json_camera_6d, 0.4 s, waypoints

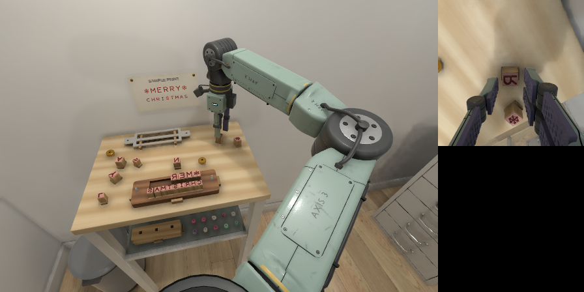R 3 -59 677, 0 73 69, 38 -63 67, 32. Base. Camera 475, 0 -73 -68
{"arm": {"position": [0.003, -0.059, 0.677], "rotation": [-0.926, -0.260, 0.273, 0.377, -0.634, 0.675], "gripper": 0.032}, "base": [0.000, 0.000, 0.000]}

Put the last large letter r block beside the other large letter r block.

{"arm": {"position": [0.002, -0.056, 0.678], "rotation": [-0.927, -0.258, 0.274, 0.376, -0.634, 0.676], "gripper": 0.031}, "base": [0.000, 0.000, 0.000]}
